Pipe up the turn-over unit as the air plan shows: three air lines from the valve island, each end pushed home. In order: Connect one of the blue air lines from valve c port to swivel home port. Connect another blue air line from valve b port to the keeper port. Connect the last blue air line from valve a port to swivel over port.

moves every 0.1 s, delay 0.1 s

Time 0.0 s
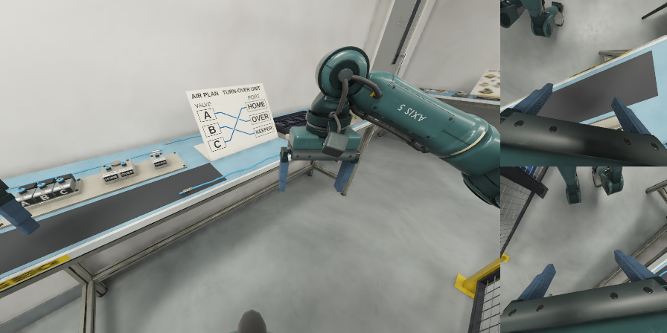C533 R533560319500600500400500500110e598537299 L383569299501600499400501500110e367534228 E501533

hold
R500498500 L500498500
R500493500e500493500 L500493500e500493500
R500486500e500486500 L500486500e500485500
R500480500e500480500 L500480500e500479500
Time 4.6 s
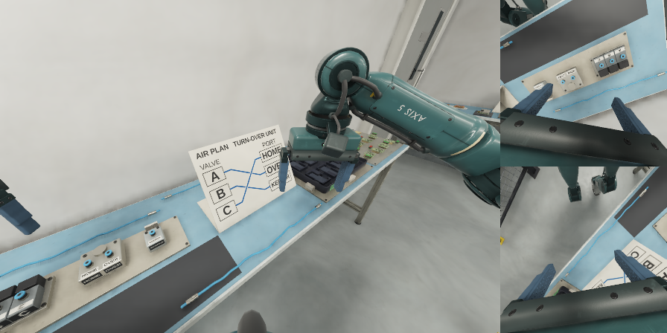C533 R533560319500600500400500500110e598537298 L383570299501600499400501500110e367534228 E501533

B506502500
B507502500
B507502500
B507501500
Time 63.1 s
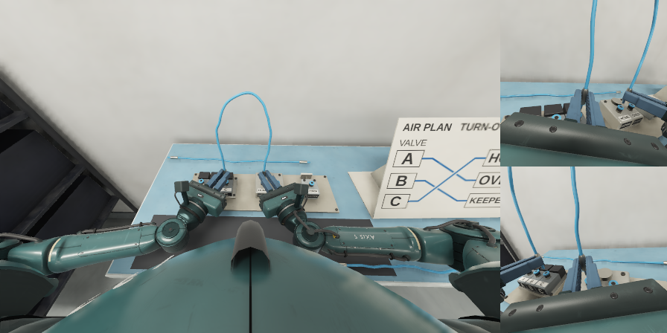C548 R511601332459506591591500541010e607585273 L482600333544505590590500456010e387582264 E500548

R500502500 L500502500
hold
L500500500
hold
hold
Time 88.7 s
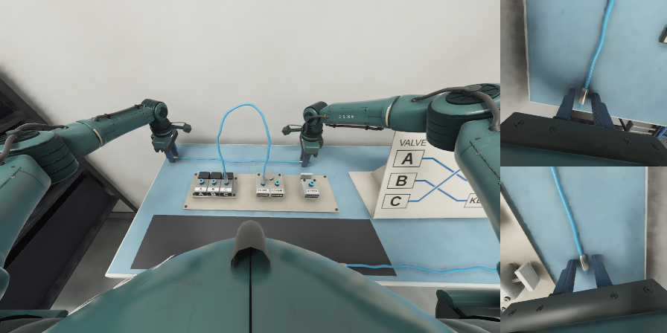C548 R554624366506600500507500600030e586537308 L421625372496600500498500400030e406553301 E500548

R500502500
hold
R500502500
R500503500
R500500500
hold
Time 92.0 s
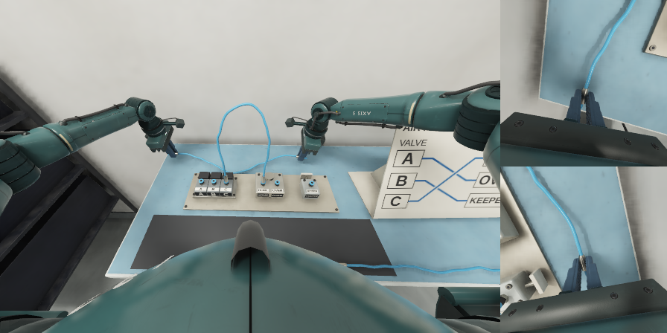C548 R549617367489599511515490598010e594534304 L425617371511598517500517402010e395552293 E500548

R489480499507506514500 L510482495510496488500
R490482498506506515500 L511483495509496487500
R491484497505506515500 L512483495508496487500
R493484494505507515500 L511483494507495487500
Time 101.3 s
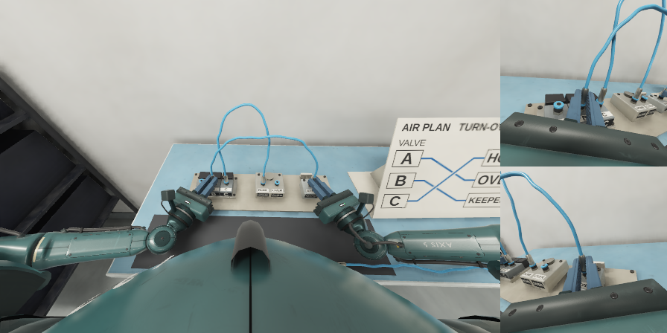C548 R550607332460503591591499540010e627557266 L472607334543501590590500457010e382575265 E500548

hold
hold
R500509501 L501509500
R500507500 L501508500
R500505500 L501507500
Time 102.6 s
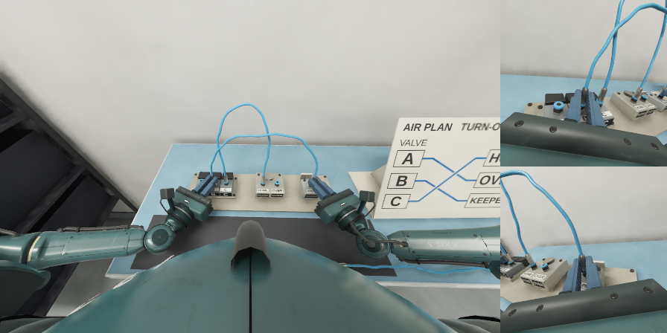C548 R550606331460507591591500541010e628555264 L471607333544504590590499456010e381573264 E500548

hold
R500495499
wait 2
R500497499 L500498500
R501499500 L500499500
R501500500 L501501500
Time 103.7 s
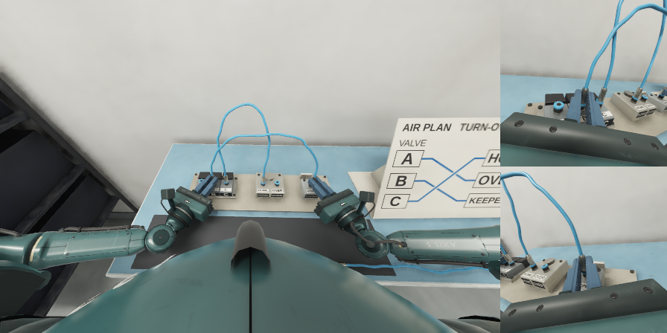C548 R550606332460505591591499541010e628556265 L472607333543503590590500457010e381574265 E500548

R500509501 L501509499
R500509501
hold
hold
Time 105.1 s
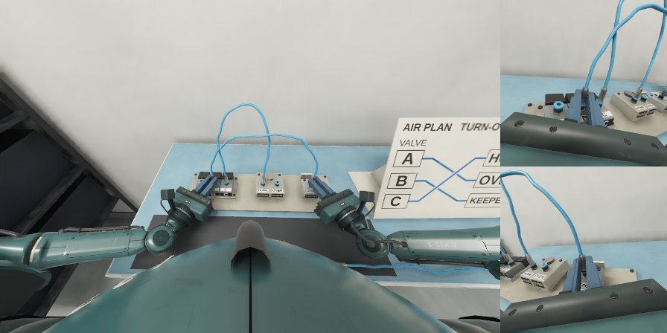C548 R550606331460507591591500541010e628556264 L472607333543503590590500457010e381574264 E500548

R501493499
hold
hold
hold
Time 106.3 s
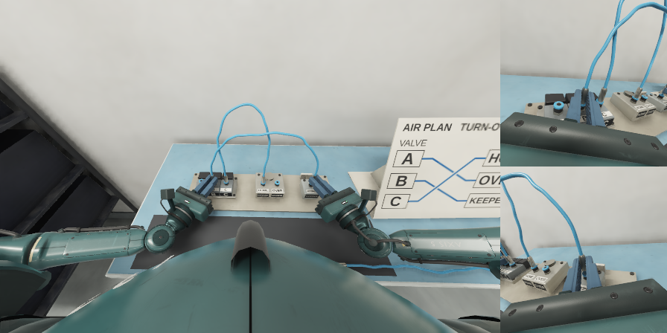C548 R550604331459506591591500541010e629555263 L472607333544503590590499456010e381574264 E500548

R501496500
R500497500
R500497500
hold
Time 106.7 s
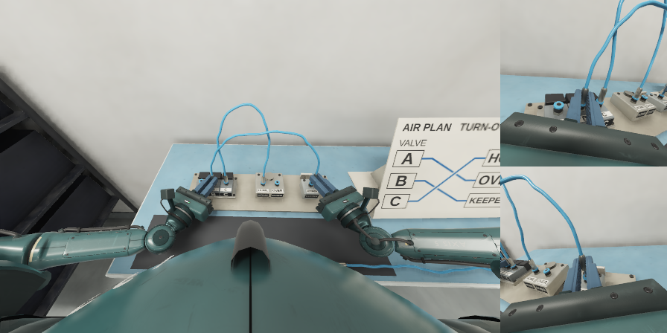C548 R550602331460506591591499541010e629554262 L471607333544503590590499456010e381574264 E500548

hold
hold
R500502499
R500504499
R500506500
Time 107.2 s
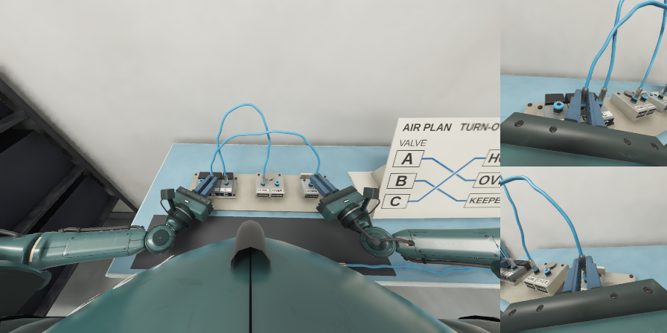C548 R550603331460506591591499541010e629554262 L471607333544503590590499456010e381574264 E500548

R500507501
R500509500
R501509499
R501510500
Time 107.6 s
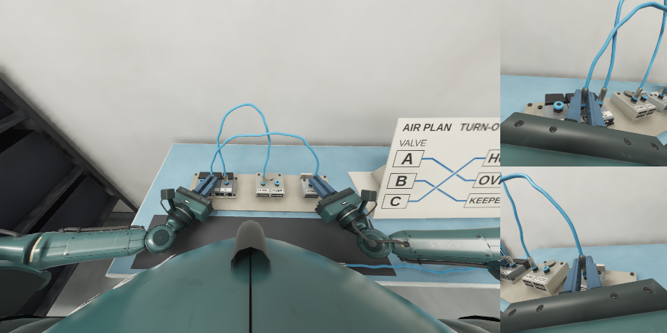C548 R550605331459505591591499541010e629555263 L472607333544503590590499456010e381574264 E500548

R501510500
R501511500
R501513500
R501511500
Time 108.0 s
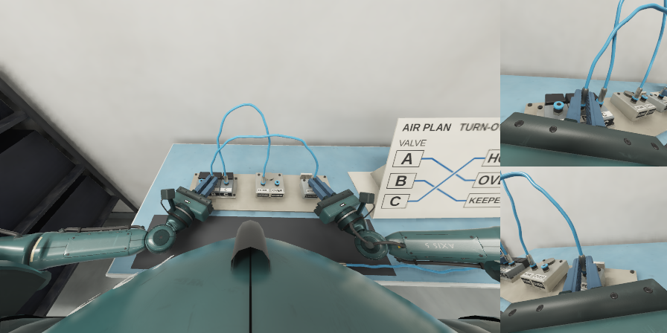C548 R550607331459504591591499541010e628557264 L472607333544503590590499456010e382574265 E500548

R501512500
R501514500
R501515500
R501516500
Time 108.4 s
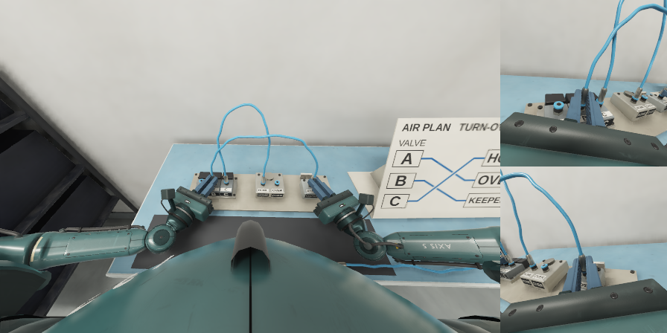C548 R550607332460502591591499540010e628558265 L472607334544503590590499456010e382574265 E500548

hold
hold
R501516499
hold
R501516499
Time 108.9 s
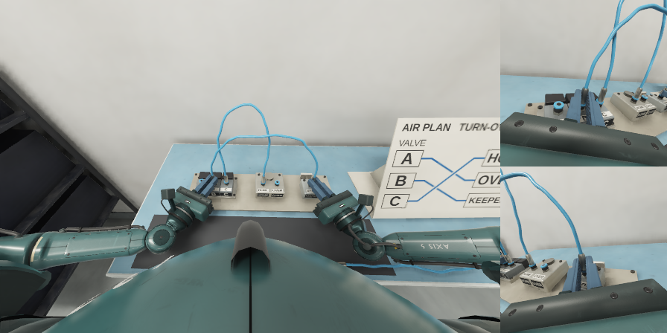C548 R550607332460501591591499540010e627558266 L472607334544503590590499456010e382574265 E500548

hold
R501517499
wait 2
R501515499
R501513499
R501512499
R501510499
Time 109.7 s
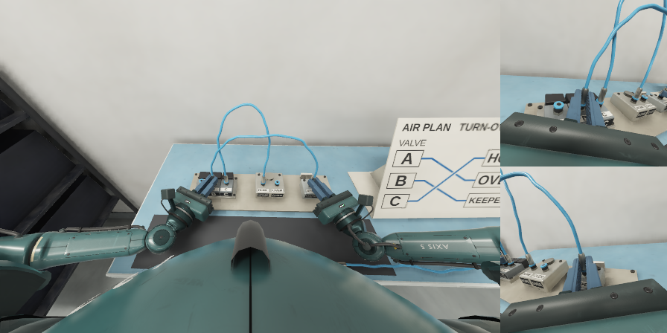C548 R550607332460501591591499540010e627558265 L472607334544503590590499456010e382574265 E500548

R502508499
R502507499
R502505499
R502502499
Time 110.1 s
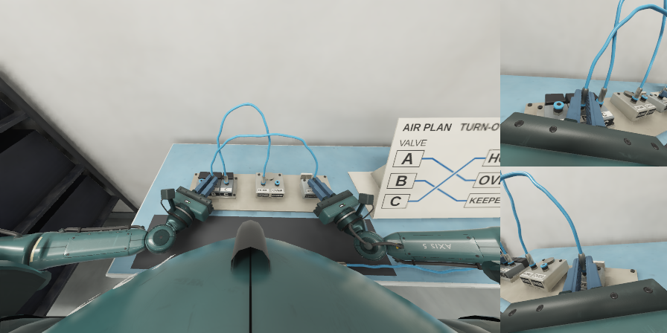C548 R550607332459503591591499541010e628558265 L472607333544503590590499456010e382574265 E500548

R502500499
R503498499
R503497498
R503495498
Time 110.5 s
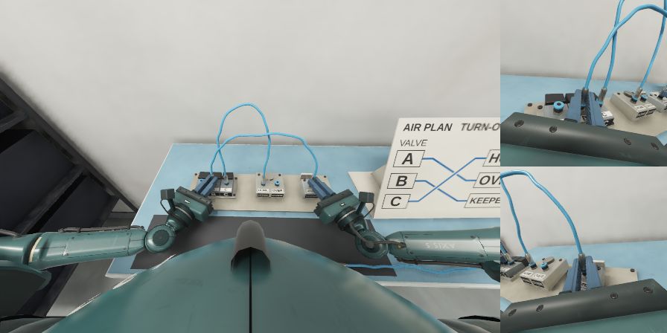C548 R550607331459506591591500541010e628557264 L472607333544503590590499456010e381574264 E500548

hold
R503495498
hold
hold
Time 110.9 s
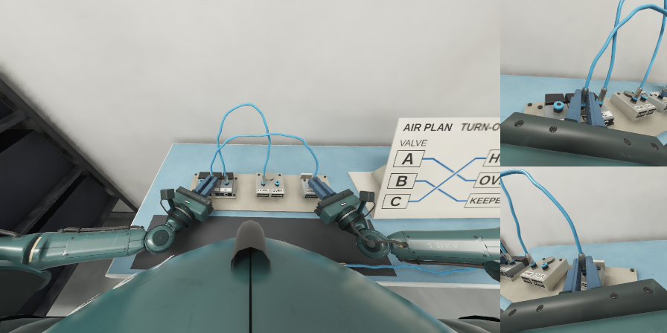C548 R550607331459507591591500541010e628556263 L472607333544503590590499456010e381574264 E500548

hold
hold
R503495499
R502495499
R502494499
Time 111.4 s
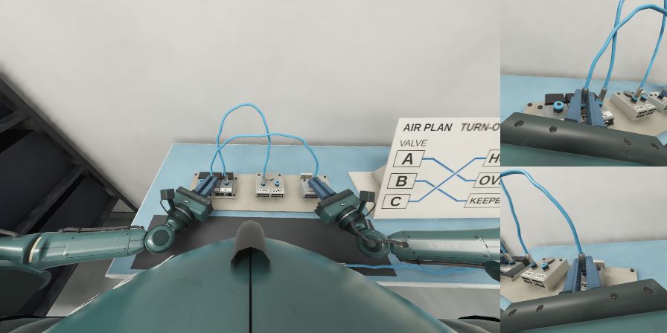C548 R550607331459507591591500541010e629556263 L472607333544503590590499456010e381574264 E500548

hold
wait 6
R501497499
R501500499
R502503499
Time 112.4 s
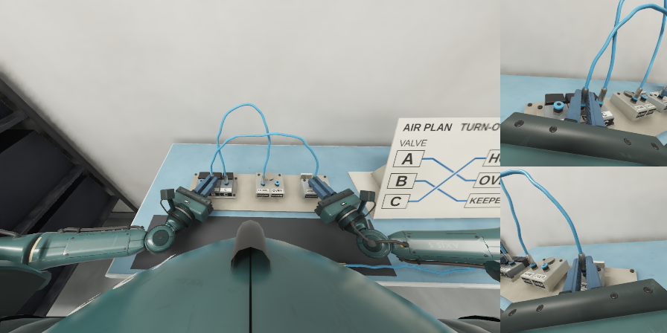C548 R550606331459507591591500541010e628556263 L472607333544503590590499456010e381574264 E500548

R502506499
R502509499
R502511500
hold
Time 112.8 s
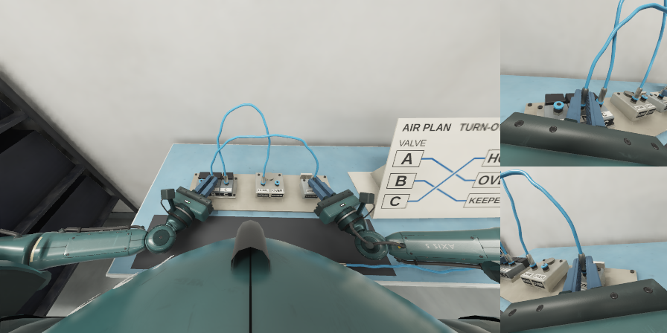C548 R550607331459504591591499541010e628557264 L472607333544503590590499456010e382574265 E500548

R502509500
R501510500
hold
R501511500
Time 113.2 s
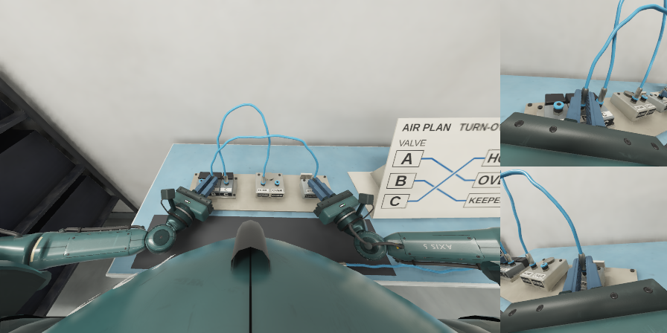C548 R550607332459503591591499541010e628558264 L472607334544503590590499456010e382574265 E500548

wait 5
R501510500 L500502500
R501509499 L500501500
R501508499 L500500500
R501507499 L500498500
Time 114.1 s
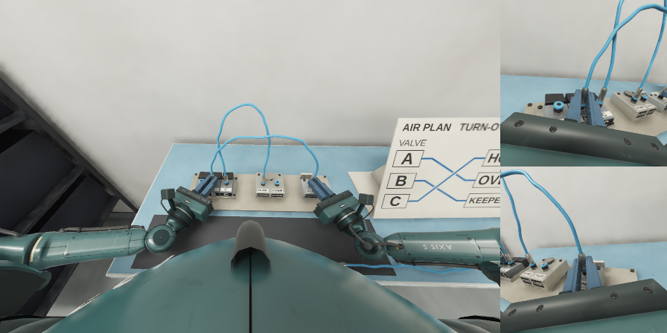C548 R550607332460503591591499541010e628558264 L472607333544503590590499456010e382574265 E500548

R501506500 L500497500
R501504500 L500496500
R502503500 L501495500
R502502500 L501494500
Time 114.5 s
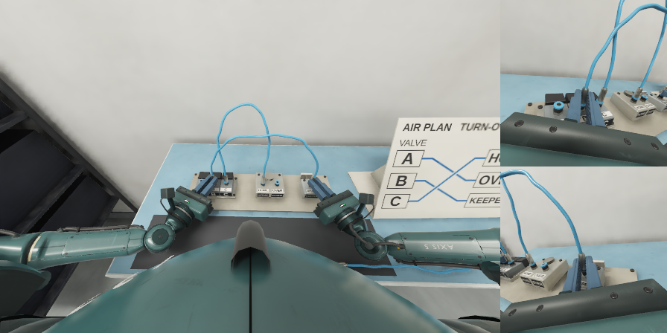C548 R550607331459504591591499541010e628557264 L472607333544505590590499456010e381574264 E500548

hold
hold
hold
hold
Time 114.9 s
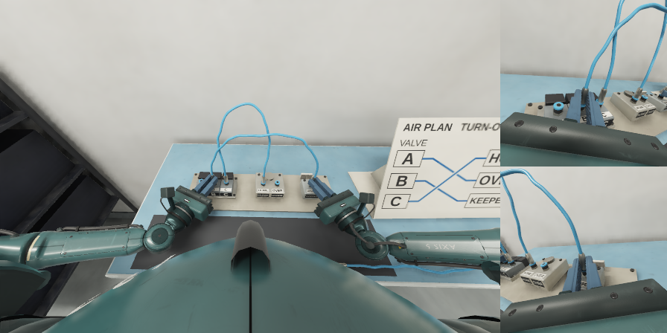C548 R550607331459505591591500541010e628557263 L472606333544505590590499456010e381573264 E500548

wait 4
R503502499
hold
hold
L501499500
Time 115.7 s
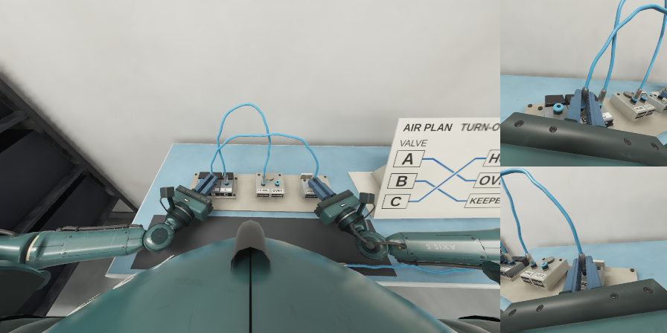C548 R550607331459505591591500541010e628557263 L472606333544505590590499456010e381573264 E500548

L501502500
L501505500
L500508500
L501511500
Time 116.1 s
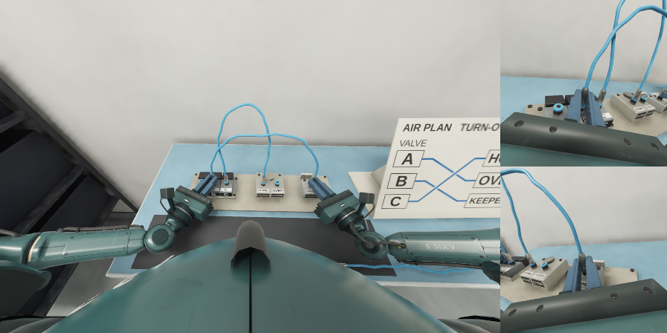C548 R550607331459505591591500541010e628557263 L472606333544503590590500456010e381574264 E500548

L501513500
L501514500497500501500
L501512500
L501512500
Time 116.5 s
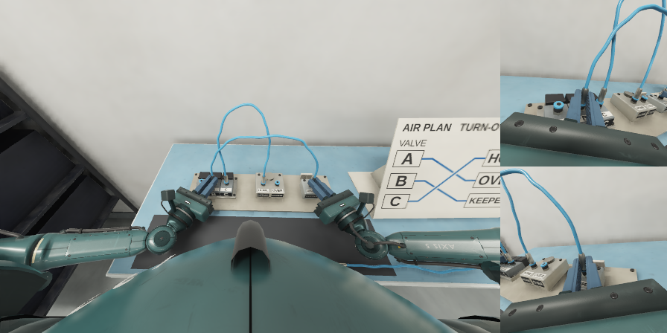C548 R550607331459505591591500541010e628557264 L472607333543502590590500457010e382575264 E500548

L501513500
L501514500
hold
L501515500
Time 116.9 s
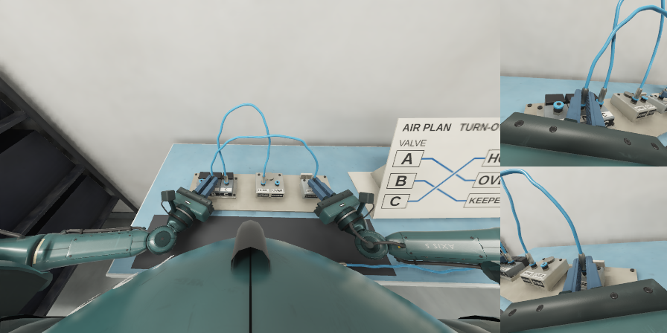C548 R550607332459505591591500541010e628557264 L472607333543500590590500457010e382575264 E500548

hold
hold
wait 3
L501513500
R502502499 L501511499
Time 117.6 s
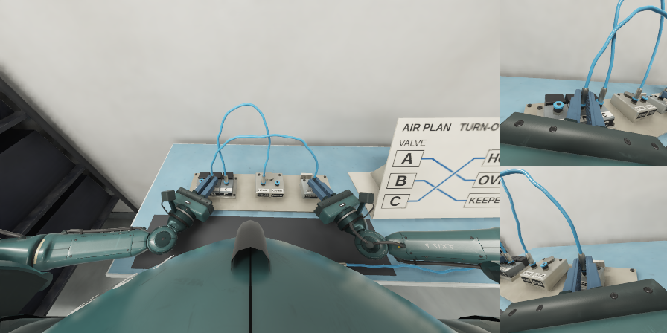C548 R550607332459505591591500541010e628557264 L472607334543500590590500457010e382575264 E500548

L501509499
R502502500 L501508499
L500506499
R501501500 L500504499
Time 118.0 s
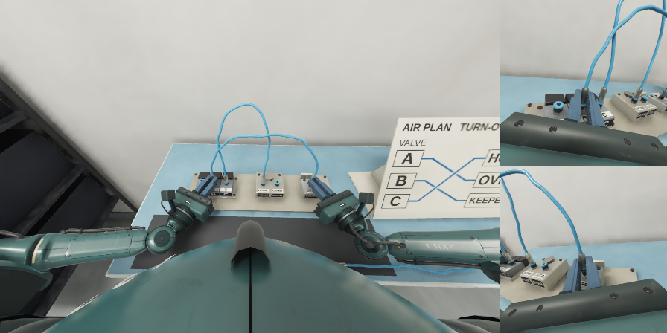C548 R550607331459505591591499541010e628557264 L472607333543502590590500457010e382575264 E500548

hold
hold
R501501500500500500516 L500504499498500500516
hold
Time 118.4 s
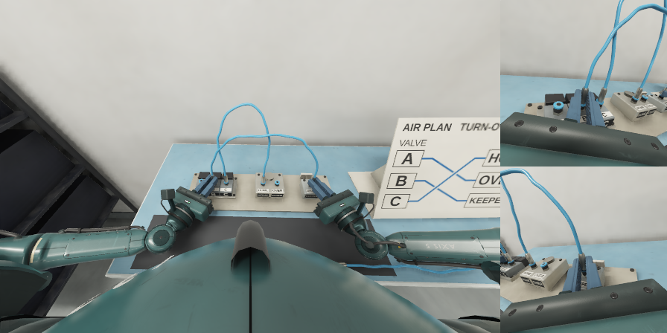C548 R550607331459505591591500541010e628557263 L472607333543503590590499457011e382575264 E500548

hold
R500501499499500500500
hold
R500500500
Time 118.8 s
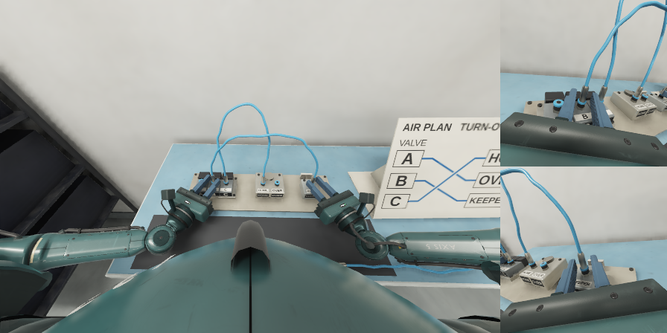C548 R551608331459506591591500541026e628557263 L472608333543504590590499457026e381575264 E500548

R501499497 L498499496
R504497491 L494498490
R507494486 L492495486
R507493485 L493493485
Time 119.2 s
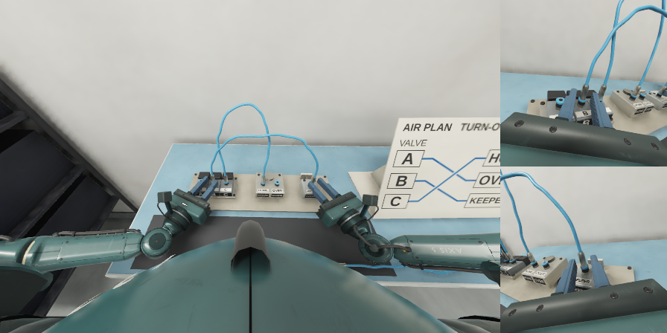C548 R552607328460506591591500541026e629556261 L470607330543504590590499457026e380574262 E500548

R505491486 L494492486
R505490487 L494491488
R504492490 L496493491
R502496495 L498497496
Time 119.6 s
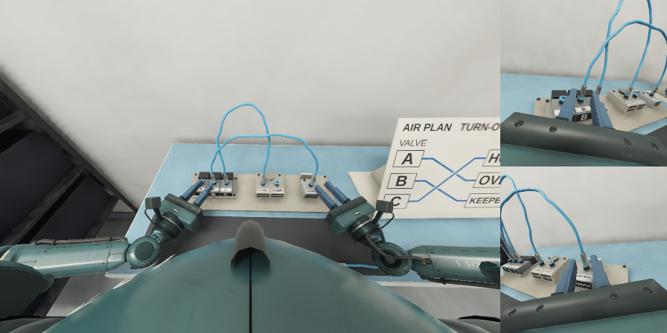C548 R554603323460506591591500541026e632553255 L467604325543504590590499457026e377570258 E500548

hold
R500500501 L500500500
hold
R500500500500499499506 L500500499501501501506
R500499499499498499500 L499499499500503502500
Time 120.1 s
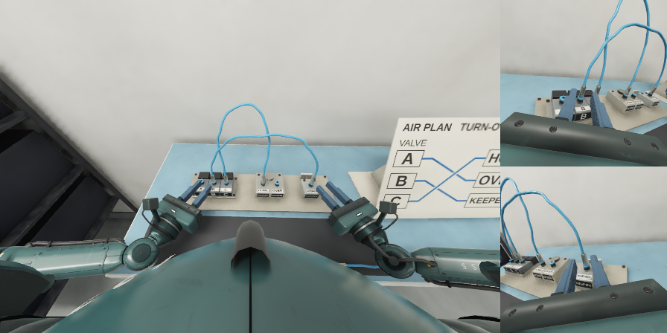C548 R555602322459506591591500541026e632552253 L467603324543504590590499457026e376569257 E500548

R500498499498497498500 L498498499500505503500
R500497499498495497500 L498496499500507504500
R500497499498494496500 L497496499500509505500
R500497499497493496500 L497496498499510506500
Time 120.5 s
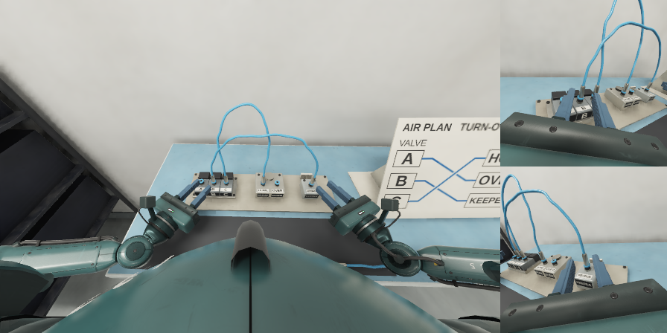C548 R554601322455509589589498545032e633550251 L466602323549506587587503450032e374566256 E500548

R500496499497493495500 L496496498499511507500
R501496498497493495500 L496496497499511507500
R500497498496493495500 L496496498499510507500
R500497498496493494500 L497496498499510507500
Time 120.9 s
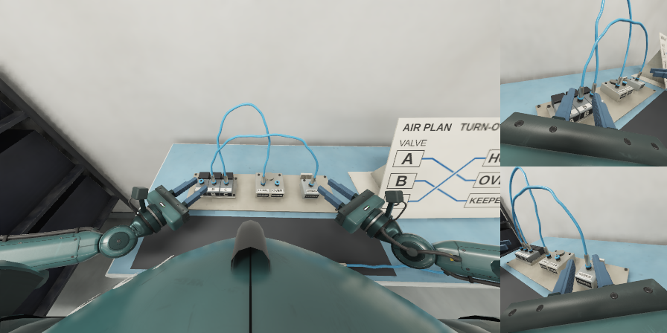C548 R555600321448515584585494553032e635545245 L465600323560512579579509439032e370557252 E500548

R501497498497493494500 L496497498499510508500
R501498497497493494500 L495498499498509509500
R501499497497493493500 L495498498498508509500
R501499497496493493500 L495497498498508508500
